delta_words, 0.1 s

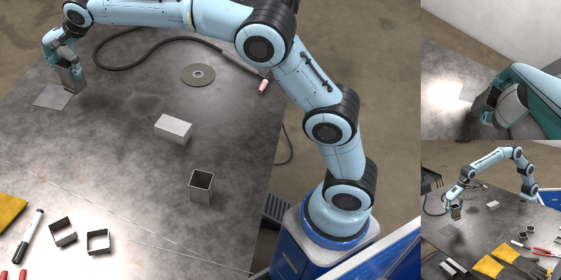R -406 743 887, 1 100 0, -86 1 50, 45, tips 17 22 148, 24 85 149, 5 85 149, -15 84 145, -33 82 130. Camera 1723, 0 76 65, 100 0 0

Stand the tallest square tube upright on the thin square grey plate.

R left 61 down 14 away 11 tipleft 1 close 15t501536490i500481495m500489497r501494498l500500500
